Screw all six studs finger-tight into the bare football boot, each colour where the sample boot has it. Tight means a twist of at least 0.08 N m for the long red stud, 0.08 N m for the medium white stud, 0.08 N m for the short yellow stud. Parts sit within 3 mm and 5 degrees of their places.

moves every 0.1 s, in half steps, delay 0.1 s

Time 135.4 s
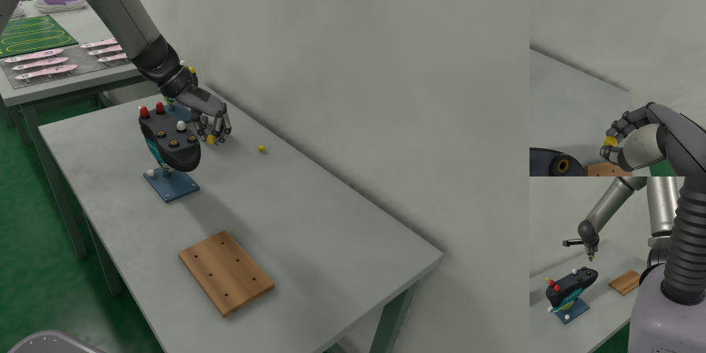C537 R466607424501600500600499494010t513527604i519549604m505550605r491536547e432510374

R382478550498476502500
R401488542498482502500e483490524
R420498533498488500500e493498525
R445506524500492502500e499502522
R466510515e499502522
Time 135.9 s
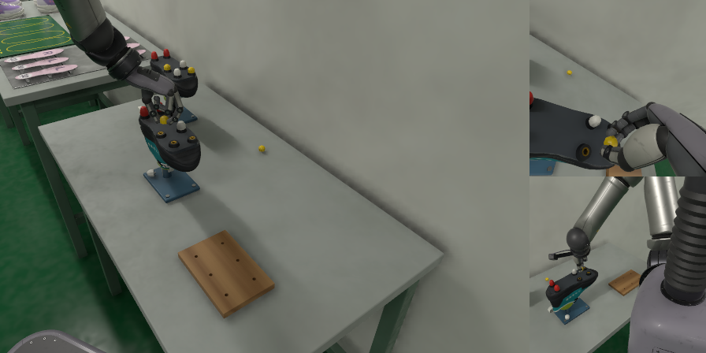C537 R445605433501600500600499507010t513527604i519549604m505550605r491536547e427507380

R481508509
R490504503
hold
hold
R500510502
R503520504t500516495i499494498m500491496
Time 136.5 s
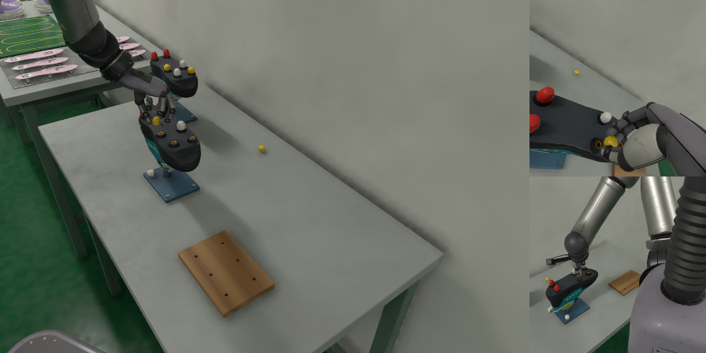C537 R444607434500600500600500508010t513527604i519549604m505550605r491536547e427507382

R503526504t500517494
R500524502m500490496
R498518502
R498512500
R498506500
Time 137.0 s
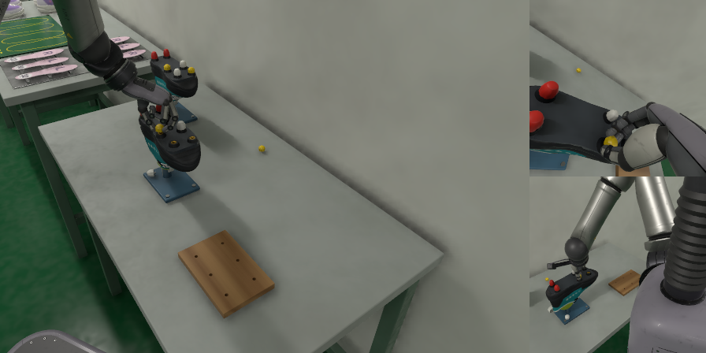C537 R444611434500600500600500508010t512528604i519549605m505551605r491536547e429509386

hold
hold
R498502500500548500500
R498502500500598500500
R498502500500634500500
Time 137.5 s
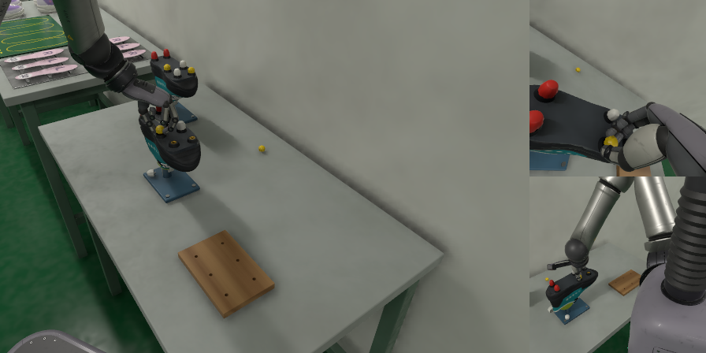C537 R444612434500600501600500493010t512527604i519549604m506550605r491536547e428510391

R498504500500642500500
R496502499500644500500
R496502499498644502500
R496502499498644502500
R496502499500646502500
